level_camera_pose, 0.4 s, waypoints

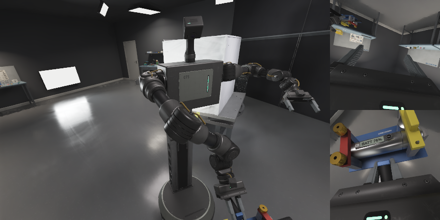R 246 610 314, 14 70 -70, -98 1 -19, 28. L 752 358 698, -18 45 -87, 98 0 -20, 110. Base. Camera 746, -3 41 91, 100 6 0
R562652329514570430402501481028 L688590424482545413598500480110 B500500500

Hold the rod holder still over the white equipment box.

R562652329515568428402501481000 L688589425482545413598500480110 B581493393
